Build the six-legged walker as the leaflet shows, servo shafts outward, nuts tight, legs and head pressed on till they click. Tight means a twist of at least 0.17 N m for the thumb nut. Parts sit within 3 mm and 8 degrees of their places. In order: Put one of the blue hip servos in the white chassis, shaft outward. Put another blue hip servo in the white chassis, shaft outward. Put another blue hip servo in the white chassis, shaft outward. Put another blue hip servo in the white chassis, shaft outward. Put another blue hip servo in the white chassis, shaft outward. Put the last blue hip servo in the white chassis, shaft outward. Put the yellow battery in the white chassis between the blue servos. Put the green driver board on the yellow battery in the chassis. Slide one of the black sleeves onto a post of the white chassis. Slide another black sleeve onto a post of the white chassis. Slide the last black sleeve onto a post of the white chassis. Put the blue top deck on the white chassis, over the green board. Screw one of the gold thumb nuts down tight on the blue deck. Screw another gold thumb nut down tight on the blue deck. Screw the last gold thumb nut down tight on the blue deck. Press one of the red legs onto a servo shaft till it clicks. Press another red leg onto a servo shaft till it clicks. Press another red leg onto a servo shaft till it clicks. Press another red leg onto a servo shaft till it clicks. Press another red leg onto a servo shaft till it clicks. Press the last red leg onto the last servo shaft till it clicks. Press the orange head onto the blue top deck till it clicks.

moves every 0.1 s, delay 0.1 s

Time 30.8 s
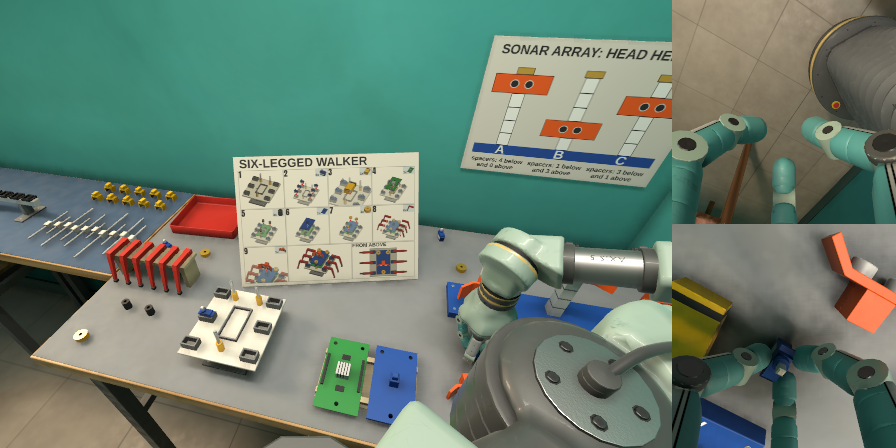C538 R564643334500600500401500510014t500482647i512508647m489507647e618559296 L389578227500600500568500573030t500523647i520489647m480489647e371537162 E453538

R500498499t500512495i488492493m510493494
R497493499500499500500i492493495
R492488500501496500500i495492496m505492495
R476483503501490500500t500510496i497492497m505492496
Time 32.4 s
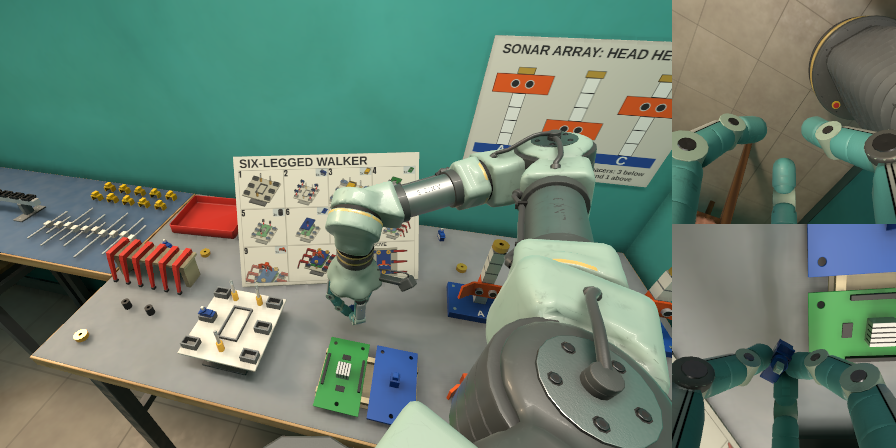C539 R500627346502600506433506426007t500483647i506506645m493506645e564552352 L390578227500600500568500573030t500523647i520489647m480489647e372537162 E453538

R425486513501468498500
R430489512501471498500
R439493510501474498500
R457499507501481499500
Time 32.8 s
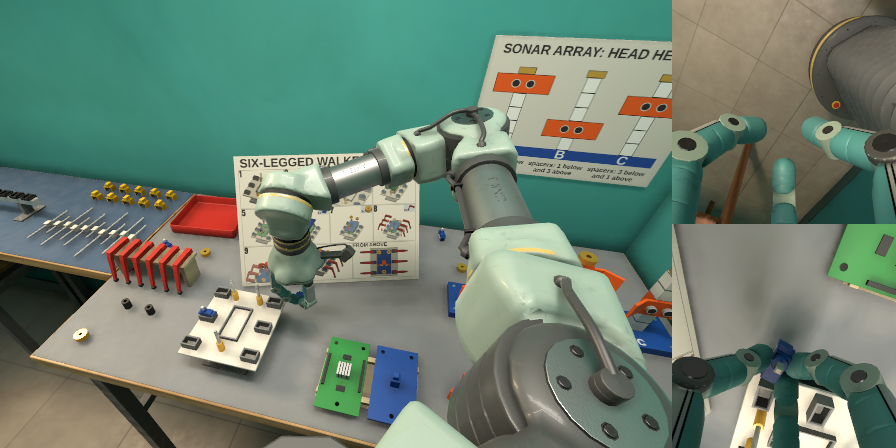C539 R476624351502600508464508407007t500483647i506506645m493506645e540548358 L390578227500600500568500573030t500523647i520489647m480489647e372537161 E453538

R474504504501488499500
R489505502
hold
hold
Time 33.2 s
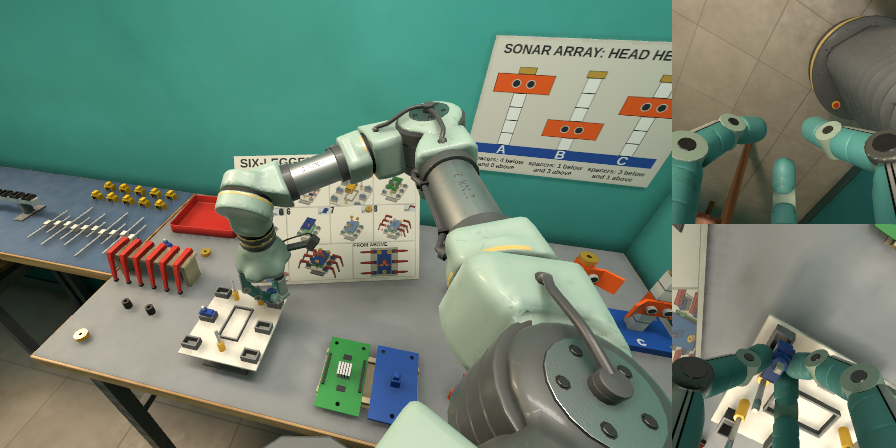C539 R467625353503600509477509403007t500483647i506506645m493506645e533548358 L390578227500600500568500573030t500523647i520489647m480489647e372537161 E453538

R501499499
hold
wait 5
R502500500
R502502500501500499500
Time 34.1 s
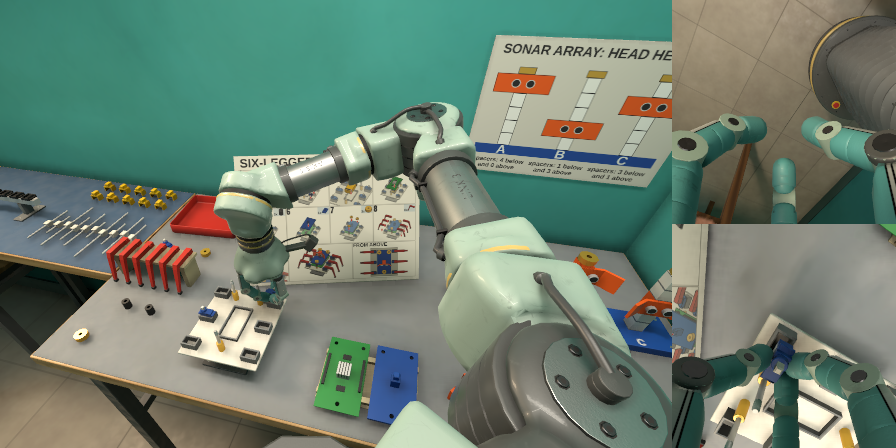C539 R467625353503600509477509403007t500483647i506506645m493506645e533548358 L390578227500600500568500573030t500523647i520489647m480489647e372537161 E453538

R501504500
R501506500501500498500
R501506500
R501507500
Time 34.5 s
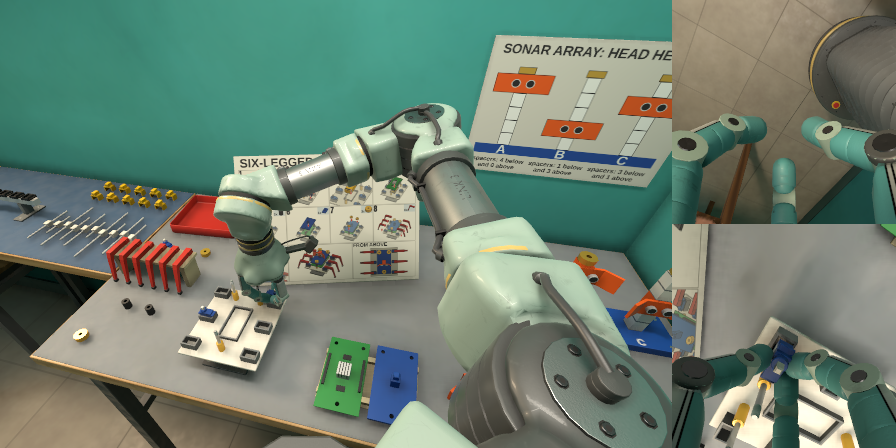C539 R467627353504599510477510403007t500483647i506506645m493506645e532549358 L390578227500600500568500573030t500523647i520489647m480489647e372537161 E453538

R501506500
R501506499
hold
hold
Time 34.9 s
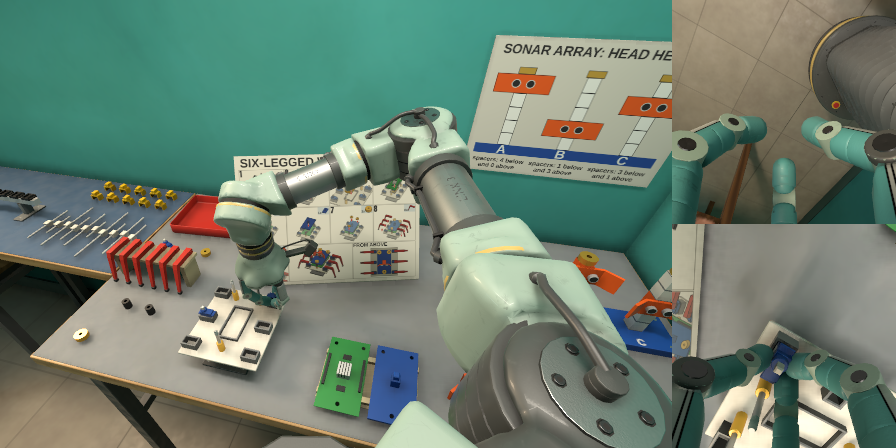C539 R467629353505599510477511403007t500483647i506506645m493506645e532550358 L390578227500600500568500573030t500523647i520489647m480489647e372537161 E453538

hold
R501499499t500510495m506494495
R501498500t500506497i499497498m502497498
Rt500500498i507502500m493502500
R501496500t500496500i512505502m488505502
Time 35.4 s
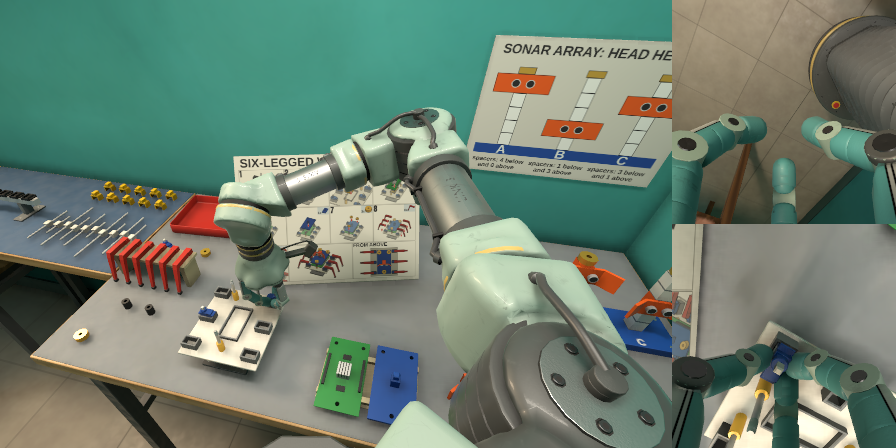C539 R467629353505599510477511403008t500482647i507506645m493506645e532550358 L390578227500600500568500573030t500523647i520489647m480489647e372537161 E453538

R501492499t500496500i513505502m487505502
R503486500t500496500i511504502m490504502
R512474503500502501500t500498500i504502501m496502501e514485499
R525464507500505501500i501500500m499500500e529480498
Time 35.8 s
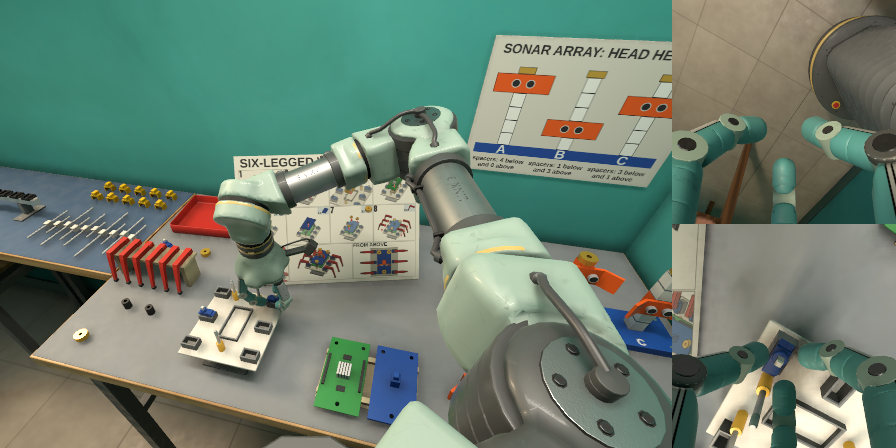C539 R468626353505599510477511403029t500478647i520511647m480511647e533548358 L390578227500600500568500573030t500523647i520489647m480489647e372537161 E453538

R544462513500509501500m501500500e547480495
R560467518500513501500
R571476522500516502500i499500500
R576482523500517502500
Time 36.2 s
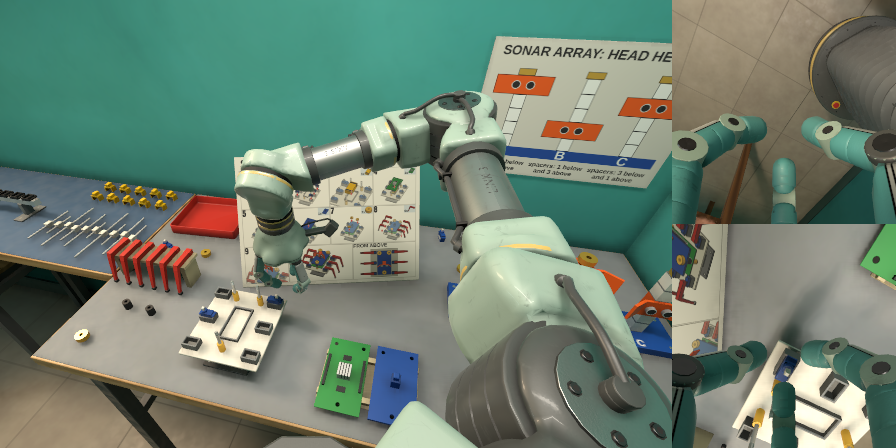C539 R482615358504599510467511406029t500477647i520511647m481511647e552543355 L390578227500600500568500573030t500523647i520489647m480489647e372537161 E453538

R577485524500517502500
R577486524500517501500
R576485524500518501500
R576485524501518501500
